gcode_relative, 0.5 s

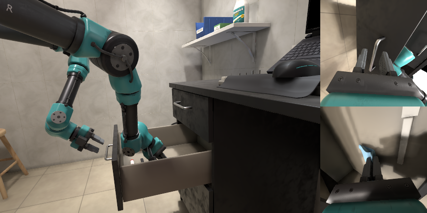R 705 27 27, 58 -22 -78, -73 28 -62, 3. L 459 183 123, 74 -30 -61, 56 -23 80, 34. Camera 273 -581 428, 56 80 -20, 81 -58 -6

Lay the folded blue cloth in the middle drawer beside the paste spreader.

T1 G91 G1 X1.5 Y9.3 Z0.4 A0.4 B0.4 C4.6 S0.0
